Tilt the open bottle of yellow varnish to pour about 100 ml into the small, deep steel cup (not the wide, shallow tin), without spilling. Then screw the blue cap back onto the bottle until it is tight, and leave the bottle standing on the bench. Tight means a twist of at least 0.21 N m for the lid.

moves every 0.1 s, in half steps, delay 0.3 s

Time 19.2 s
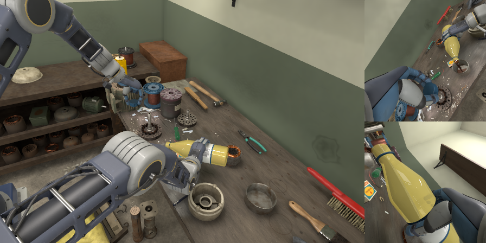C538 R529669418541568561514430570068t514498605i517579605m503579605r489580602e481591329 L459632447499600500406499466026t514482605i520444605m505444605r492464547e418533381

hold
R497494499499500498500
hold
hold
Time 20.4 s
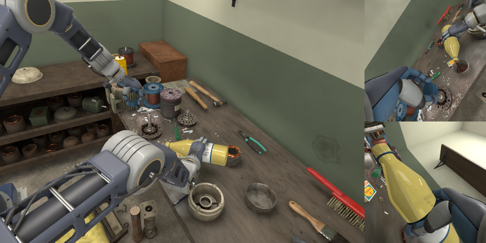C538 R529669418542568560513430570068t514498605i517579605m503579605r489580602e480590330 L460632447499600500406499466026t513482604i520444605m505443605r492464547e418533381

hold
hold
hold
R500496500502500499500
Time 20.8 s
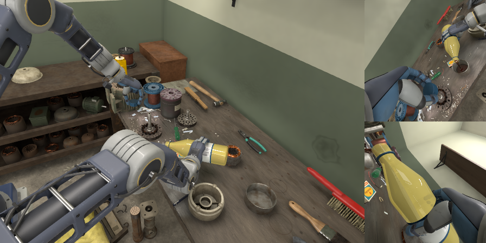C538 R529669418542568560513430570068t514498605i517579605m503579605r489580602e480590330 L460632447499600500406499466026t513482604i520444605m505443605r492464547e418533381

R500496500501500497500
hold
hold
hold
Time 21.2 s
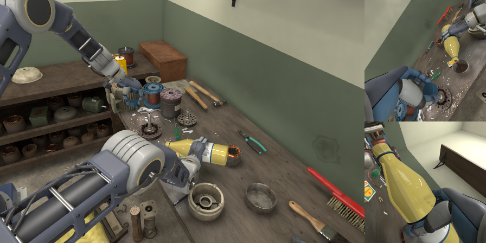C538 R529669418542568560513430570068t514498605i517579605m503579605r489580602e480590330 L460632447499600500406499466026t513482604i520444605m505443605r492464547e418533381

hold
hold
R499494498
hold
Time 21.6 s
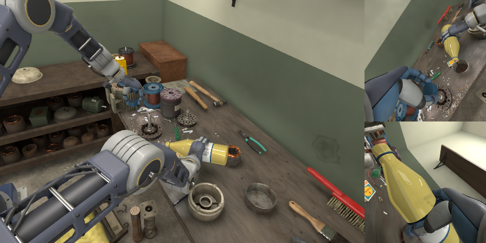C538 R529669418543567560512430570068t514498605i517579605m503579605r489580602e480590330 L460632447499600500406499466026t513482604i520444605m505443605r492464547e418533381

R499494498499500498500
hold
R498496497
hold
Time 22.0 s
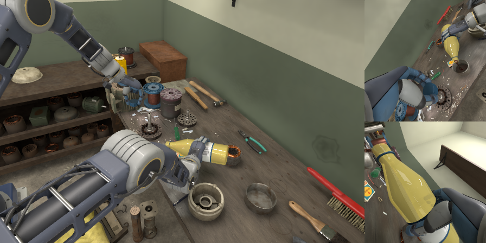C538 R529668418543567560512430570068t514498605i517579605m503579605r489580602e480590330 L460632447499600500406499466026t513482604i520444605m505443605r492464547e418533381

R499496498
hold
hold
hold
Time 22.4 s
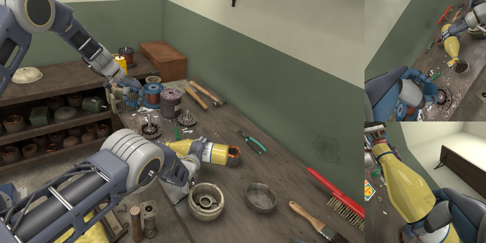C538 R529668418543567560512430570068t514498605i517579605m503579605r489580602e480589330 L460632447499600500406499466026t513482604i520444605m505443605r492464547e418533381

R499498498501500502500
R499500498502500503500
R502512496504500511500
R505524497509500523500
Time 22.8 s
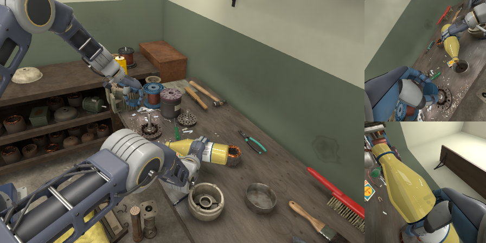C538 R529668418543567560512430570068t514498605i517579605m503579605r489580602e480590330 L460632447499600500406499466026t513482604i520444605m505443605r492464547e418533381

R502524496510500529500
R501514495508500530500
R499498498508500526500
R501490497506500518500
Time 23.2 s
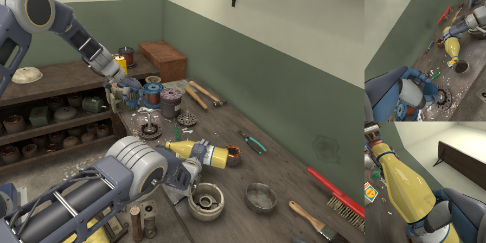C538 R529672418535569563520429567068t514498605i517579605m503579605r489580602e482593328 L460632447499600500406499466026t513482604i520444605m505443605r492464547e418533381

R499488498503500510500
R499492498501500506500t501539496i500479500m500487499r500494501
hold
hold
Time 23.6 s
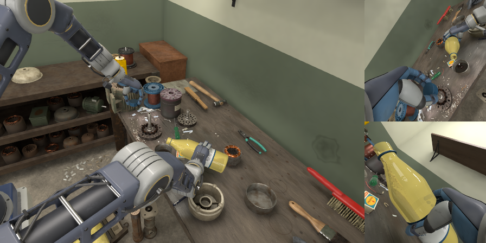C538 R529672418523571566533430564068t514498605i517579605m503579605r489580602e485594326 L460632447499600500406499466026t513482604i520444605m505443605r492464547e418533381

hold
hold
hold
Rr501496500
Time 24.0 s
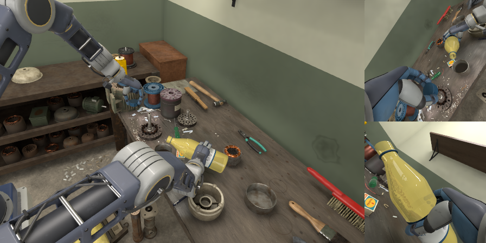C538 R529672418522571566534431564068t515498605i517579605m503579605r489580602e485594325 L460632447499600500406499466026t513482604i520444605m505443605r492464547e418533381

hold
hold
hold
hold
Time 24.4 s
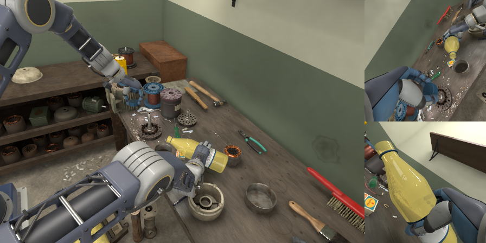C538 R529672418522571566534431564068t515498605i517579605m503579605r490580602e485594325 L460632447499600500406499466026t513482604i520444605m505443605r492464547e418533381

hold
hold
hold
hold
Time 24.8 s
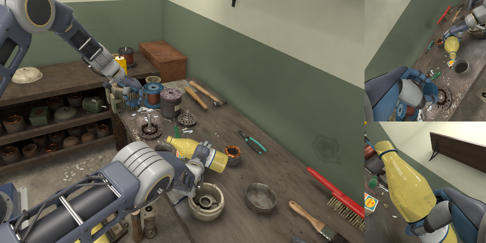C538 R529672418522571566534431564068t515498605i517579605m503579605r490580602e485594325 L460632447499600500406499466026t513482604i520444605m505443605r492464547e418533381

hold
R497492499502500503500 L504494495500496500500
R496486500504500507500 L510490494498490501500
R494478501506500515500 L521484492496484500500
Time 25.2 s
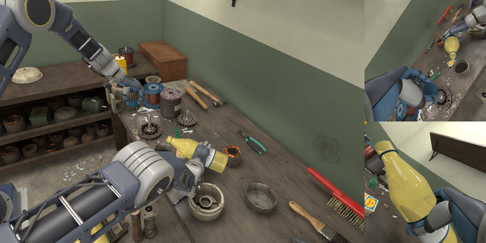C538 R529672418522571566534431564068t515498605i517579605m503579605r490580602e485594325 L460632447499600500406499466026t513482604i520444605m505443605r492464547e418533381

R492470502508498521500 L531480489493478500500
R491466501508498526500 L540476486493474500500
R490466499511500531500 L544472484491470501500
R492468498514504531500 L544470484491466501500
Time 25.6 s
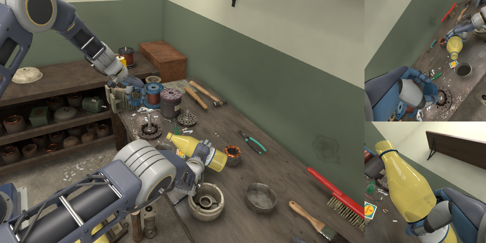C538 R528668419514571570541432561068t515498605i517579605m503579605r490580602e487591324 L464629446499600496410498456026t513482604i520444605m505443605r492464547e422531378

R491476496514506531500 L546470483491466501500
R494484494514508529500 L544472484489466502500
R496494493516510528500 L543472487491466501500
R498498492517512529500 L541476488494466501500
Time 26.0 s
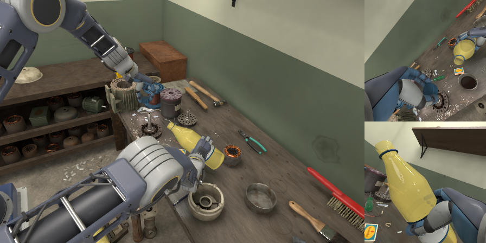C538 R525662419499565576558439554068t515498605i517579605m503579605r490580602e490587321 L474624442501599489424494436026t513482604i520444605m505443605r492464547e431528370

R495498491517514529500r500495500 L538476490495466503500
R496500493516514528500 L532480491498466504500
R498500492516514528500 L527484494502466503500
R498500492516512528500 L525488495503466505500
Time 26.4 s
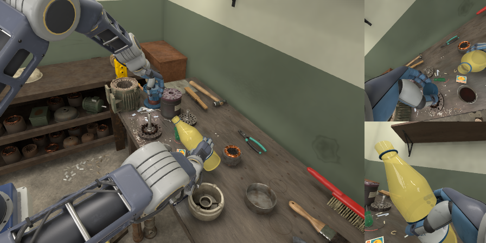C538 R524662418493556583573446542068t515498605i517579605m503579605r490580602e492588319 L483619440503599484440489421026t513482604i520444605m505443605r492464547e439528364

R498498492518512527500 L525488495503466505500
R496498493518514527500 L525488495503466505500
R494498494516514528500 L523488496505466504500
R496498493516512528500 L523490496506466506500
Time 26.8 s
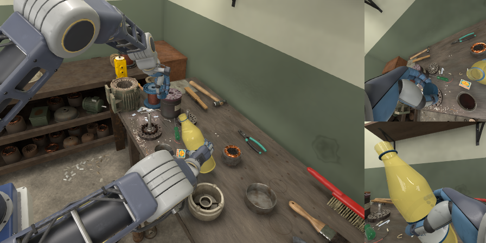C538 R524662417491542590588461527068t515498605i517579605m503579605r489580602e495592316 L490616439503599486466488407026t513482604i520444605m505443605r492464547e453533352

R495502491516512528500 L523490496504466507500e555556463
R493504492516512528500 L524492493503466505500e549558469
R495506491514512524500 L526492489505466504500
R497514490511510519500 L529494483505468504500
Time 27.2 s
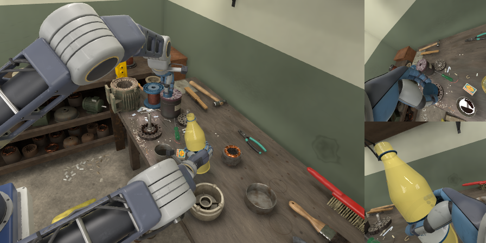C538 R523662416493530595596476515068t515499605i517579605m503579605r489580602e496594315 L494614439502599490488490401026t513482604i520444605m505443605r492464547e462539345

R495522491509508516500 L533500474505470504500
R494524494506504510500 L536506466504470502500
R495522496 L539508459503472501500
R496516498 L538510455504472502500
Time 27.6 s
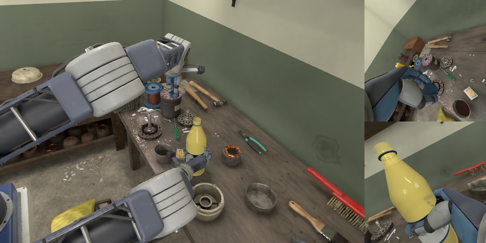C538 R523664414496520598600493505068t515499605i517579605m503579605r489580602e497598313 L501613436501600493513493401026t513482604i520444605m505443605r492464547e471551339

R497510499 L537512453504472502500
L540512454503472501500
Rr500494501 L540512454503474501500
L536514458504476502500
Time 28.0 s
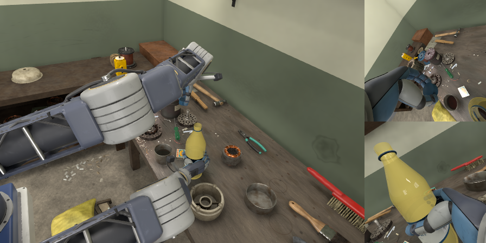C538 R522669414497518598600496504068t515499605i517579605m503579605r489580602e496603313 L511616426501600497537497407026t513482604i520444605m505443605r492464547e478562331

L532516463504480502500
L524520470503484501500
L518524476500490500500
L511524482
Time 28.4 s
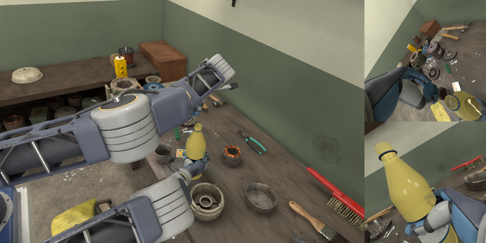C538 R522669414497518598600496504068t515499605i517579605m503579605r489580602e496603313 L518619418500600499552499414026t513482604i520444605m505443605r492464547e480568330

L506522490
L502514492
L500508496
L498502497
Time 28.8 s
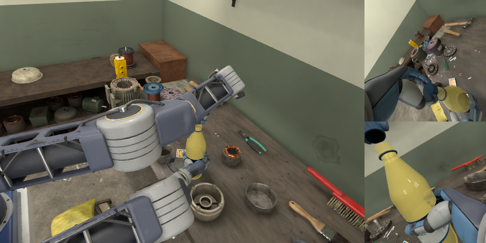C538 R522669414497518598600496504068t515499605i517579605m503579605r489580602e496603313 L522624413499600499557500418026t513482604i520444605m505443605r492464547e481574330

hold
hold
hold
hold
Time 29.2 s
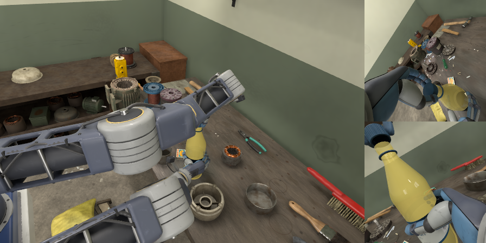C538 R522669414497518598600496504068t515499605i517579605m503579605r489580602e496603313 L522626413499600499557500418026t513482604i520444605m505443605r492464547e481575329

hold
hold
hold
hold
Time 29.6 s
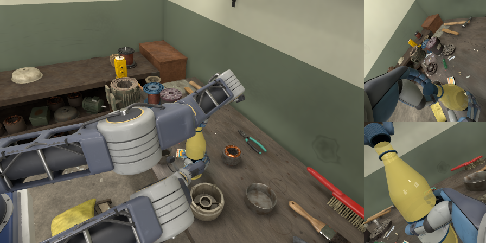C538 R522669414497518598600496504068t515499605i517579605m503579605r489580602e496603313 L522626413499600499557500418026t513482604i520444605m505443605r492464547e481575329

L497498499
hold
hold
L499498503
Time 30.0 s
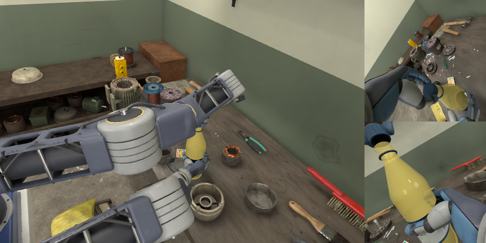C538 R522669414497518598600496504068t515499605i517579605m503579605r489580602e496603313 L522626413499600499557500418026t513482604i520444605m505443605r492464547e481575329

L499498505
L498500504500498500500
Rt498538496m501486499r500495500 L498500501
hold
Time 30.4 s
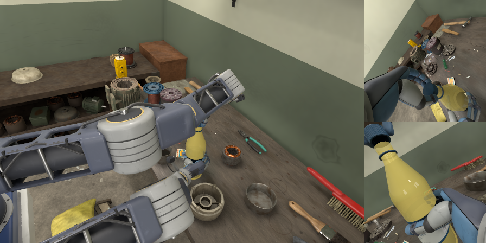C538 R522669414497518598600496504068t515499605i517579605m503579605r489580602e496603313 L522626413499600499557500418026t513482604i520444605m505443605r492464547e481575330

hold
hold
hold
hold
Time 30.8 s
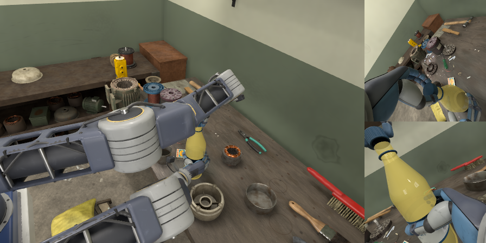C538 R522669414497518598600496504068t515499605i517579605m503579605r489580602e496603313 L522626414499600499558500418026t513482604i520444605m505443605r492464547e481575330

hold
hold
L497498499
L497500499
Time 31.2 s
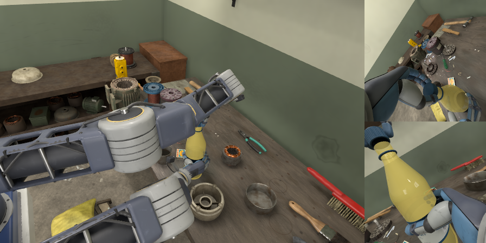C538 R522669414497518598600496504068t515499605i517579605m504579605r489580602e496603313 L522626414499600499558500418026t513482604i520444605m505443605r492464547e481575330

L497502499t502475492i498512496m500514494
L499502498
L499504498e501512497
L497508499
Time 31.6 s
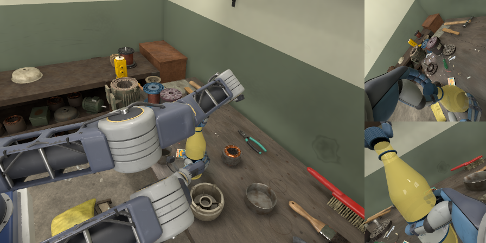C538 R522669414497518598600496504068t515499605i517579605m504579605r489580602e496603313 L522627414499600499558500418026t513482604i520444605m505443605r492464547e481575330

L497510499
L499510498
L499510498
L500510500
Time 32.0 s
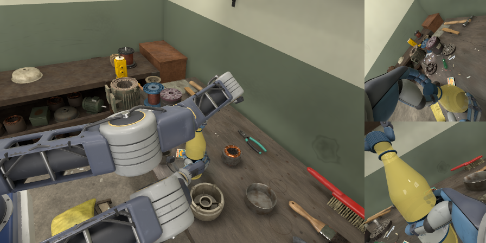C538 R522669414497518598600496504068t515499605i517579605m504579605r489580602e496603313 L522628414499600499558500418025t513482604i520444605m505443605r492464547e481577330

hold
Lt503473491m499515493
Lt503469490i498513496m499516493
Lt504466487i498515495m499518492
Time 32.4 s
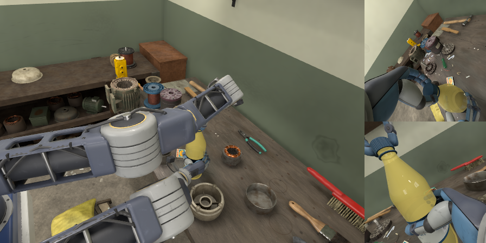C538 R522669414497518598600496504068t515499605i517579605m503579605r489580602e496603313 L522630414499600499557500418025t512482604i520445605m505444605r492464547e481578330

L497502499500504500500t504465486i498516494
L497502499500526500500
L496500498500550500500
L496500498500574500500
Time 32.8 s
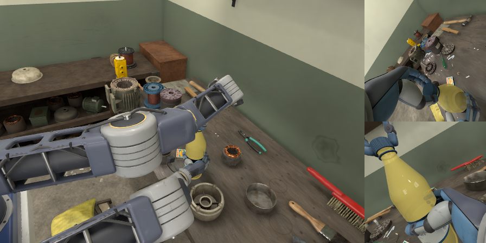C538 R522669414497518598600496504068t515499605i517579605m504579605r489580602e496603313 L522630414499600499556500417025t513482604i520445605m504444605r492464547e481578330

L497500499500592500500
L497500499500596500500
L496502498500590500500
L495502499502582499500t500465486
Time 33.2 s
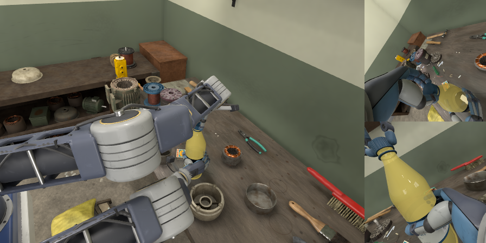C538 R522669414497518598600496504068t515499605i518579605m504579605r489580602e496603313 L522630414499600499508499400024t515482604i520445605m504444605r492464547e480565321

L497502499500574500500
L497502499500570500500e423432614
L497502499499570498500e420454618
L496502500500570500500
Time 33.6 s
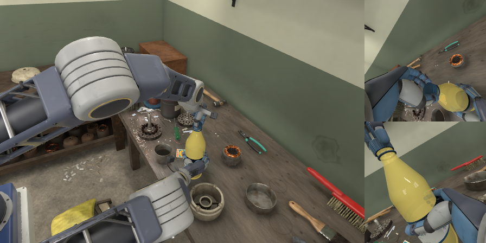C538 R522669414497518598600496504068t515499605i518579605m504579605r489580602e496603313 L522631413499600500448499415024t515482604i520445605m504445605r492464547e467542335

L497502502500572500500
L497500502497580499500t499466486i497515495
L497500502497594499500
L497500502499604498500
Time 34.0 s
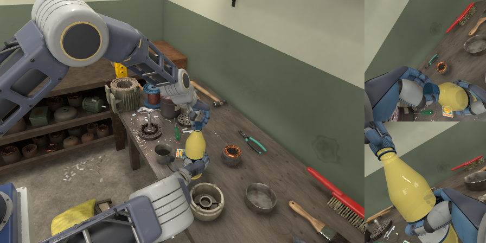C538 R522669414497518598600496504068t515499605i518579605m504579605r489580602e496603313 L522631413499600501412499453024t515482604i520445605m504445605r492464547e450535359

L495500503499606498500e491576568
L495500503498598501500e514586548
R500498496502500499500 L496500500498580501500e523580533
L495500503498554501500t498478493i499510497m501511495
